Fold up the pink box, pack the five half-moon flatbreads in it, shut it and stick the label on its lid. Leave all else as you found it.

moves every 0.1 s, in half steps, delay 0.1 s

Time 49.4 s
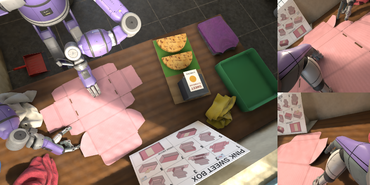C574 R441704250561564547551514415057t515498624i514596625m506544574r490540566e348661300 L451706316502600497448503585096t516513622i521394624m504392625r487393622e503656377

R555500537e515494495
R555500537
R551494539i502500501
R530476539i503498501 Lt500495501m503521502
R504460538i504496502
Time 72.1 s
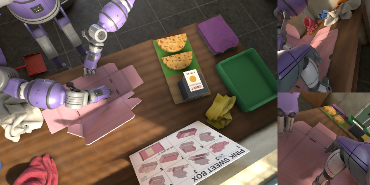C574 R471705303499600500586500550061t515495625i515599626m506544574r490540566e380650304 L452708339496599490534511593029t516483607i516423608m506456574r490460566e507643424

R498536499e499512504 L501512496506500502500
R496532499 L503510497503500503500
R496534499 L501506498503500503500
Ri500501499
Rt499502500 L503502497
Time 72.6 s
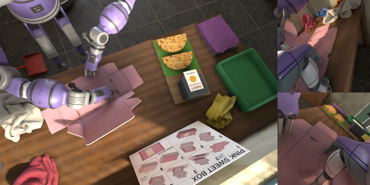C574 R471706303501600500587499550063t516492624i515598626m506544574r490540566e381651304 L451709339494600493534508594029t516483607i516423608m506456574r490460566e507643422

Rt499503500i499502499
L504506495
Rt499504500 L508512491
Rt499505500i500502499 L512514486498500499500
L513508485495500496500
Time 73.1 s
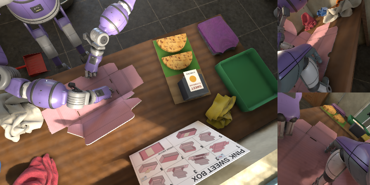C574 R471706303501600500587499550064t515492623i515599625m506544574r490540566e381651304 L452710338495600493534509594029t516483607i516423608m506456574r490460566e506644422

L513508485490500494500
Rt499505501i500501500 L512506489481500489500
Rt499505501 L511504491472500484500t498500500
Rt499506502 L511504491469500481500
L512502489467500480500t496499500
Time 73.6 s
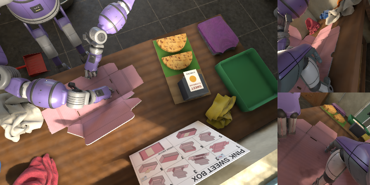C574 R471706303501600500587500550064t515493624i515600625m506544574r490540566e381651304 L454709336507597475536521591031t519485607i516423608m506456574r490460566e505649427

L513500488467500480500t495498500
L513496485466500481500t493497499
Rt500507501 L514490483467500483500t492497499e488524524
Rt502507502i502500501 L513482482469500481500t491496499
Rt505507502i503499502 L514472480473502482500t491496499
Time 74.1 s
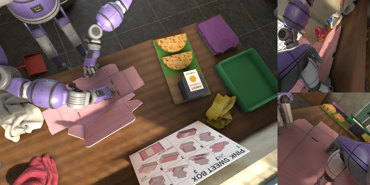C574 R472707302500600499587500549065t509493624i512602624m506544574r490540566e381651304 L455706334522584450540539583031t519486607i516423608m506456574r490460566e502656434

Rt507508502i504497502 L515468476481502489500
Rt510508502i505496502 L520466470490502494500t491495498
Rt512509502i506495502 L520472470
Rt515509503 Lt491494498
Rt516510503i506493503 L512498484
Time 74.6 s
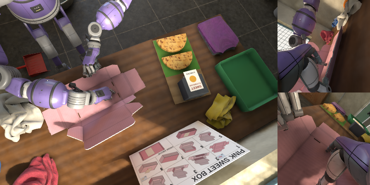C574 R472707302501600498587500550066t507492623i513603624m506544574r490540566e381651304 L458698330526578444543543580027t514482606i516423608m506456574r490460566e502655434

Rt517510503
Rt518511503i505491503 Lt498499500
Rt519511503i505491503 Lt499500500
R491532508506500502500t519512502i504490502 L505498494498502499500
R492532503518500510500t520512502i504489502 L512490486497508497500t500501500
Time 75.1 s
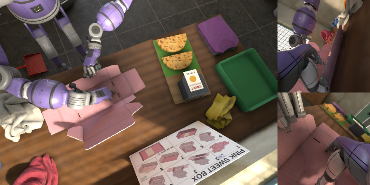C574 R472707301501600499587500550066t510492624i516602625m506544574r490540566e382651304 L459699329526578443543544579027t512481606i516423608m506456574r490460566e502655433

R494532500528502516500t520513502 L517484477498512496500t501501500
R497532497533502517500t518513502i503488503 L519484472497510495500
R497530497533502517500 L519486469497508495500t500501500
R493530502522502511500 L521488463497508492500
Rt509512501 L526490454496508489500
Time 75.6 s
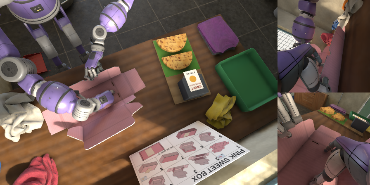C574 R472707301489597522587499549061t528496625i517600625m506544574r490540566e398648314 L462695322525575439552543574029t516483607i516423608m506456574r490460566e504652430

Rt505509501i500489502 L529496451495508490500
Rt504508501 L529504448495508490500
Rt502508501i499489502 L529510451497506492500
Rt497506501i499489502 L525516456497506492500t498500500
Rt496505501 L516512472
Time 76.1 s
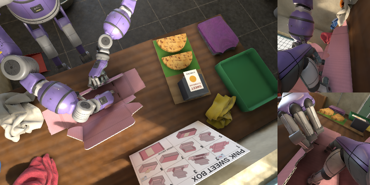C574 R472707301489597523587498549059t530497625i516600625m506544574r490540566e398648314 L469696310527571435560541569029t516483607i516423608m506456574r490460566e504652422

Rt494504501i499489502
Rt492504501 L504502495
Rt490503501 Lt500501500
Rt488503501 L502502501
Rt487503501i500490502 L488490526e504488520
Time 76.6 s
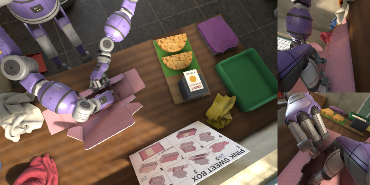C574 R472706302489597523587498549060t528496625i515598626m506544574r490540566e398648314 L469696309527570434560541568029t515483607i516423608m506456574r490460566e504652422

Rt485503500 L470480556e507482541
R493530499497498503500t483503500 L460478568t501501500
R491528498t481500499i500495501 L461482567500498503500t501504502i499497502
R493516496494500500500t478495498i500499500 L475478544505490512500t500505505i499496504
R493502496492502501500t476495497i500501500 L489472525510482522500t499503502i499497502
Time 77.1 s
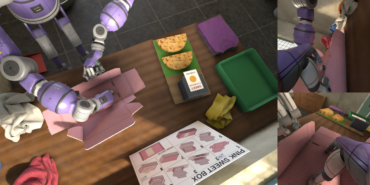C574 R472706302489597522588499548062t521494624i515598626m506544574r490540566e395649312 L461690325527572436556542571033t516487609i515420610m506456574r490460566e505649433

R491488495491502498500t479497497i500503500 L504470514513480527500t499504507i499495507
R493476496492502493500i499502500 L518472513514480530500t500502503i500497504
R490474497491502495500t505498501i500504499 L535478512515482531500t500505509i500494510
R484480497493504496500t512497501i500505498e458488475 L548482509516486530500t500502505i500499502
R478490495493506496500t513497502 L553484509516486530500t500504507i500494509
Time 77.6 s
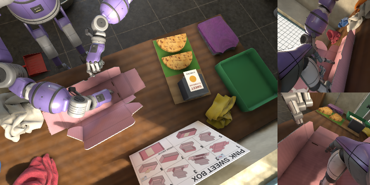C574 R470701301492599514589500545069t507489622i515603624m506544574r490540566e384648305 L467684329514586451531543585043t515492618i515413620m506456574r490460566e506641437

R471498491493506496500 L552486510516486530500t500502503i500499502
R469500490493506496500 L553486509516486530500t500506505i501494505
R467500490493506496500 L554486507516484530500t501502503i501500502
R468500491494506498500 L553488506516484530500t501506502i500494502
R468500491494506498500 L552488507516486530500t502501501i500500501
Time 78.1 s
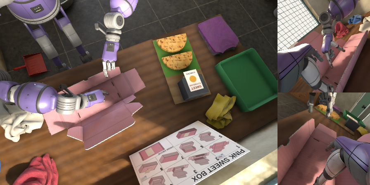C574 R461701298496600507592501540072t515488623i515605623m506544574r490540566e371648300 L481680332494594465507535594050t516497624i515408625m506456574r490460566e506633442

R468502491493506496500 L553488509516486530500t499507500i500494500
R469502490493506496500 L555488510517484533500t499502500i500499500
R471502491494506498500 L553488509517484533500t499506500i500494500
R472504492494506498500 L549488508515486529500t500510499i500491499e501488498
R481518497497504497500 L527492505508492518500i500491498
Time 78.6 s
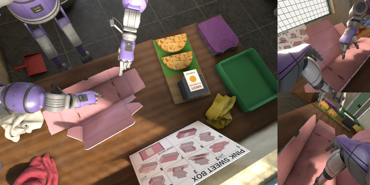C574 R453701295500600500594500534072t515488623i515605623m506544574r490540566e360648297 L494677335471593477485519597064t515507624i515399625m506456574r490460566e506629443

R492534501498502499500
R499540504 L500502500
R500536503
R499526502
Re502502501
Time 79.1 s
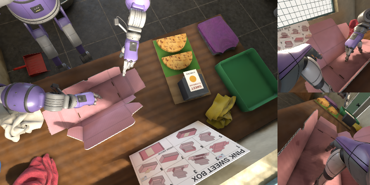C574 R453707296501600499594499533074t514486622i514605623m506544574r490540566e358651298 L495676335469592478484518597071t515512623i515395624m506456574r490460566e506629443

Rt501503501i501501500
R497524500t502504501
hold
hold
Rt501504502i501502499
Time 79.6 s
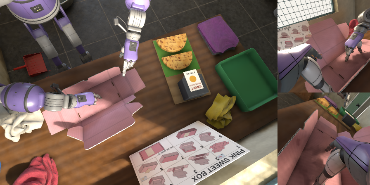C574 R453707295502600499594499533073t515486622i515605624m506544574r490540566e358651298 L495676335469592478484518597071t515512623i515395624m506456574r490460566e506629443

Rt502505502
Ri502501500
Rt502506501i502499500
Ri501497501
Rt502507502i501496501
